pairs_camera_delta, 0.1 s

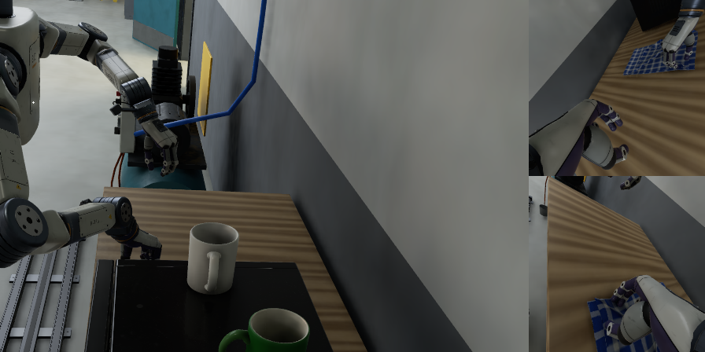R -309 229 1584, -12 92 37, 57 -25 79, 32, tips 15 23 124, 24 70 125, 6 70 125, -10 41 66, -22 39 60. L -298 -21 1836, -12 92 38, -86 -29 43, 32, tips 15 -23 124, 24 -70 125, 6 -70 125, -10 -40 66, -22 -39 59. Base. Camera 860, 12 -92 -38

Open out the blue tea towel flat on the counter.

R: position x=+0 y=+2 z=+1 grip=+1 thumb thumb_x=+0 thumb_y=-1 thumb_z=+1 index index_x=+0 index_y=+1 index_z=+0 middle middle_x=+0 middle_y=+0 middle_z=+0 ring ring_x=+0 ring_y=+0 ring_z=+0 little little_x=+0 little_y=+0 little_z=+0 | L: position x=+0 y=+0 z=+0 thumb thumb_x=+0 thumb_y=+0 thumb_z=+0 index index_x=+0 index_y=+1 index_z=+0 middle middle_x=+0 middle_y=+1 middle_z=+0 ring ring_x=+0 ring_y=+0 ring_z=+0 little little_x=+0 little_y=+0 little_z=+1 | base forward=+0 left=+0 turn_left=+0.0
